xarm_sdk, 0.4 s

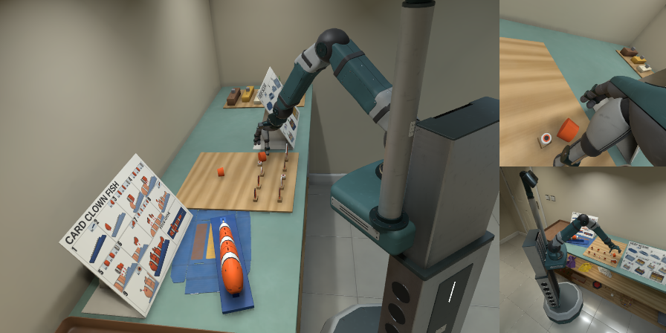R 682 111 900, 1 18 -98, 100 -9 0, 90, tips 15 -6 125, 24 99 125, 6 99 126. Base. Camera -523 738 1637, 77 -36 -52, -47 -88 -9
arm.set_servo_cartesian([681.8, 111.2, 899.7, -179.7, -10.1, 84.7])
arm.set_gripper_position(800)
arm.move_thumb(15.3, -6.1, 124.6)
arm.move_index(23.8, 99.4, 125.4)
arm.move_middle(6.5, 99.2, 125.5)
base.move(0.0, 0.0, 0.0)

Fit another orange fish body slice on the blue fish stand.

arm.set_servo_cartesian([687.7, 109.6, 887.4, -179.8, -10.1, 84.8])
arm.set_gripper_position(610)
arm.move_thumb(15.3, 4.9, 124.6)
arm.move_index(23.8, 87.4, 125.4)
arm.move_middle(6.5, 88.2, 125.5)
